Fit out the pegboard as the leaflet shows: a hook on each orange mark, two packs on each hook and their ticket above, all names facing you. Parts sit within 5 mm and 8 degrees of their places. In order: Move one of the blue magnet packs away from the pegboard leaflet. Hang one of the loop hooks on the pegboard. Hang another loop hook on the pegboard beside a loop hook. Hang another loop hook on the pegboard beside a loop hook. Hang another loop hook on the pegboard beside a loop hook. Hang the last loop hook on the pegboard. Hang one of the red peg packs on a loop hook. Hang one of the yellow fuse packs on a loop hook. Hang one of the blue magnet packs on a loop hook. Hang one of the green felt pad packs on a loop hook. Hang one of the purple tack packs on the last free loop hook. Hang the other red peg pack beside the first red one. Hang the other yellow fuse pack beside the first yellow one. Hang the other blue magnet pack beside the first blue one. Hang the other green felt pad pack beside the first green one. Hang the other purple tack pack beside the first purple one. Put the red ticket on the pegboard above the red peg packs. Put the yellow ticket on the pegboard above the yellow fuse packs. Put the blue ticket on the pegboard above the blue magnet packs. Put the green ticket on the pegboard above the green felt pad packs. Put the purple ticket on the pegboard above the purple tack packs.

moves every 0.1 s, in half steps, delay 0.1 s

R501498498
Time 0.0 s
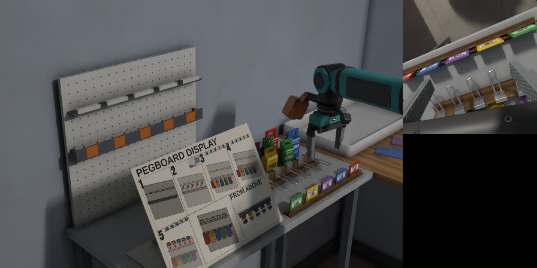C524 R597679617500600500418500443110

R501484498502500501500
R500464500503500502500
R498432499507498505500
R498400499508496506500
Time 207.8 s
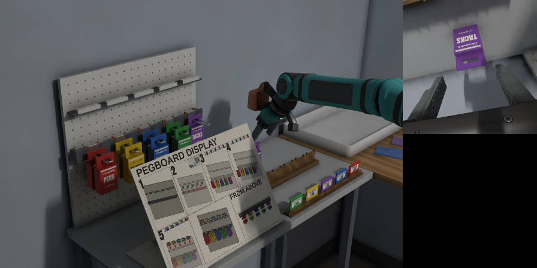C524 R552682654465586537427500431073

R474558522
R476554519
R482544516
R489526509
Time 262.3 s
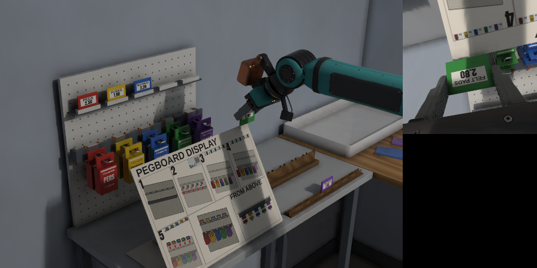C524 R532639601451571551428500431059

R381414541
R379418545
R378422546
R375428549
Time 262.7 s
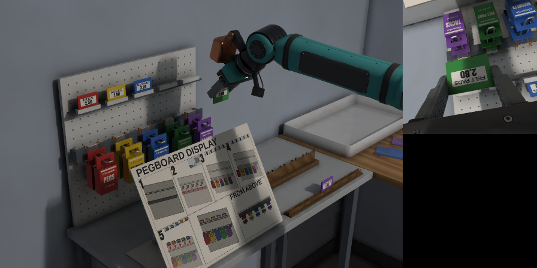C524 R516627606451571551428500431059

R374436551
R378452552
R388470550
R406490546
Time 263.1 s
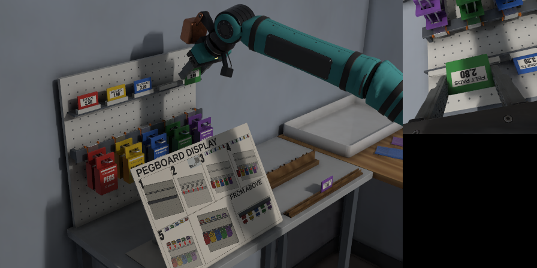C524 R496616614451571551428500431059

R430504535
R457508525
hold
R494500506501500501500
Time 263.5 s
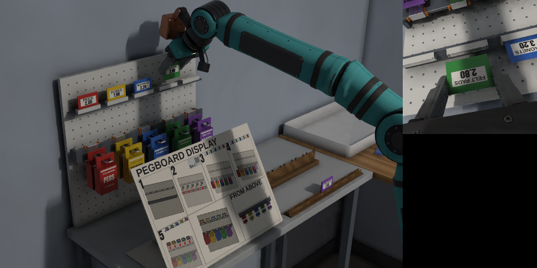C524 R480615622451571551428500431059

hold
hold
hold
hold
hold
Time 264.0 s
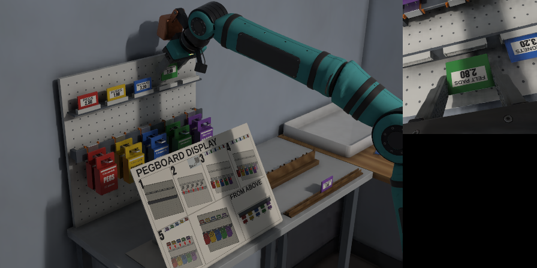C524 R479615622451570551428500431059

R506498500
hold
R506496500
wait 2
R496506504
R492514509
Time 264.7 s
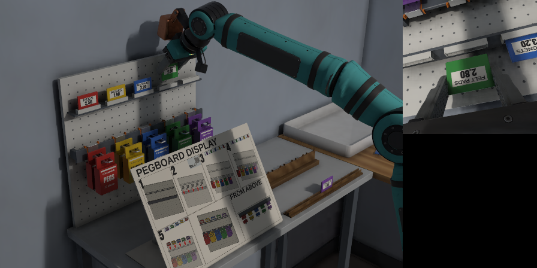C524 R479615622451570551428500431059

R490520510
R493522507
R499520504
R501518501
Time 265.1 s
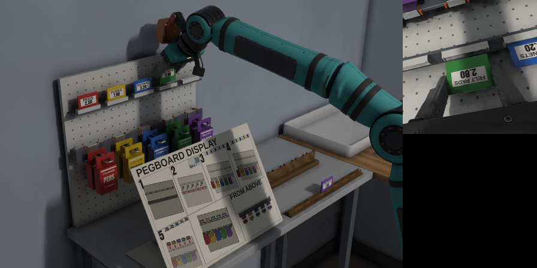C524 R478618624451570551428500431059

R503518500
R504516499
R504512499
hold
